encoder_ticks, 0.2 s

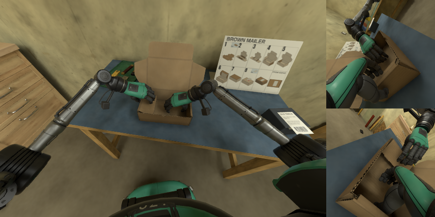R joints 35 46 -35 106 75 -66 -50, 482 -140 817, 18 0 -98, 18 98 4, 60, tips 8 10 124, 20 82 125, 4 86 125, -12 88 121, -27 88 109. L joints 50 27 -42 88 83 -70 -76, 532 15 863, 31 -24 -92, 27 95 -15, 40, tips 16 -21 124, 21 -75 125, 4 -77 125, -12 -77 122, -28 -79 109. Torso joints 232. Base. Head -9 43. Camera 135 -10 1278, 63 -11 -77, -15 -99 2
2443,2571,1650,3249,2897,1301,1478,60,8,10,124,20,82,125,4,86,125,-12,88,121,-27,88,109,2622,2354,1566,3053,2988,1256,1186,40,16,-21,124,21,-75,125,4,-77,125,-12,-77,122,-28,-79,109,232,0,0,2048,1950,2537

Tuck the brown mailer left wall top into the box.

2430,2564,1646,3220,2910,1313,1448,63,15,8,125,21,86,125,4,86,125,-12,88,121,-27,90,109,2561,2395,1553,3148,2877,1371,1173,25,16,-32,122,21,-68,125,4,-73,125,-12,-71,122,-28,-73,109,231,0,0,2048,1951,2537
